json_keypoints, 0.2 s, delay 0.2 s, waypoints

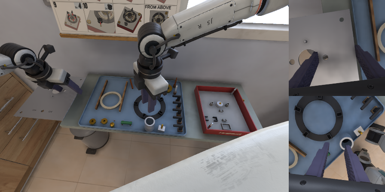R 397 -134 143, 0 1 -100, -99 -14 0, 36. L 632 169 89, 28 -13 -95, -43 -90 0, 81. Base. Head -20 52. Camera 141 -26 552, 58 -21 -79, -34 -94 0
{"right": {"points": [397.8, -135.2, 262.8, 425.3, -130.4, 142.7, 369.7, -138.3, 142.8]}, "left": {"points": [599.1, 185.6, 203.4, 610.3, 123.8, 89.2, 654.4, 215.2, 89.1]}, "base": [0.0, 0.0, 0.000], "head": [-0.350, 0.906]}

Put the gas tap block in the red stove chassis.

{"right": {"points": [396.4, -135.7, 259.8, 424.0, -130.8, 139.7, 368.4, -139.0, 139.8]}, "left": {"points": [597.7, 185.7, 205.7, 611.6, 128.5, 91.6, 651.2, 210.9, 91.8]}, "base": [-0.6, 0.0, 0.000], "head": [-0.349, 0.904]}
